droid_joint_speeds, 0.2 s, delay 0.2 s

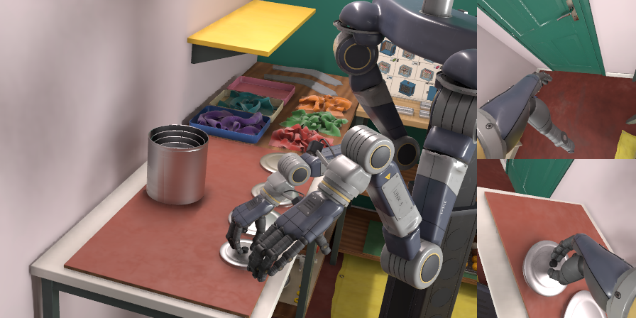R joints 23 -28 -26 106 -13 -43 2, 350 -138 36, 0 0 -100, 100 1 0, 21, tips 15 28 125, 24 64 125, 6 64 126, -10 40 66, -21 39 59. L joints 33 27 -17 118 11 -107 2, 455 301 301, 0 0 -100, -98 -19 0, 96, tips 15 29 113, 21 -123 113, 4 -123 114, -13 -124 111, -29 -119 91. Torso joints 728. Base. Camera 896 1106 910, -34 -84 -42, -94 33 9

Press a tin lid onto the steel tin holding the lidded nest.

[0.00, 0.00, 0.00, 0.00, 0.00, 0.00, 0.00, 1.00, 0.000, 0.008, -0.001, 0.000, -0.017, 0.000, 0.000, 0.012, 0.001, 0.000, 0.000, 0.000, 0.000, 0.000, 0.000, 0.00, 0.00, 0.00, 0.00, 0.00, 0.00, 0.00, 0.00, 0.000, 0.000, 0.000, 0.000, 0.000, 0.000, 0.000, 0.000, 0.000, 0.000, 0.000, 0.000, 0.000, 0.000, 0.000, 0.000, 0.000, 0.000, 0.00]
